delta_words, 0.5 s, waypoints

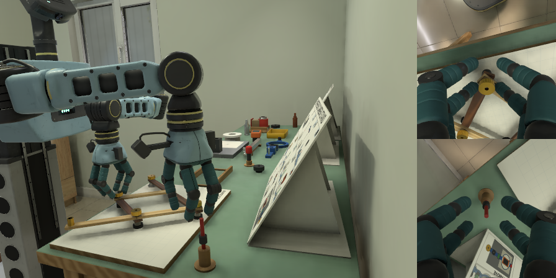R -42 212 485, 0 100 0, -54 0 84, 35, tips 19 -26 131, 19 26 131, -19 26 131, -19 -27 131. L -271 283 765, 0 100 0, 60 0 80, 21, tips 18 20 131, 19 -17 130, -19 -18 130, -19 19 130. Base. Camera 326, -1 20 98, 100 5 0

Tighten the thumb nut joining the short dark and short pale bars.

R right 0 close 1i500500500m500500500r500500500 L down 1 close 15t500492500i500508501m500500501r500503501 B500500500
